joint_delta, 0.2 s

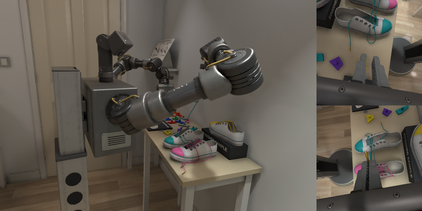R joints 128 46 -93 117 -60 39 -85, 442 -152 306, 3 55 -83, 100 -4 1, 2. L joints 123 47 -110 111 -49 39 73, 481 180 214, -8 -58 -81, -99 13 0, 12. Torso joints 609. Base. Camera -154 -898 507, 45 86 -25, 89 -46 4

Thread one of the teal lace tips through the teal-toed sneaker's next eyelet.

R523585532453499598456498 B500500500
